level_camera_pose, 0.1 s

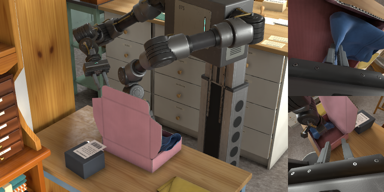R -180 880 1722, 34 57 -74, -91 0 -42, 30. L 9 1053 1567, 27 92 -30, 75 -39 -53, 8. Base. Camera 1109, 0 47 88, 100 0 0
R455720680534557426409500458030 L502763642527592470575461447008 B500500500

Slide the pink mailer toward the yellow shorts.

L500765643523594473577466446005
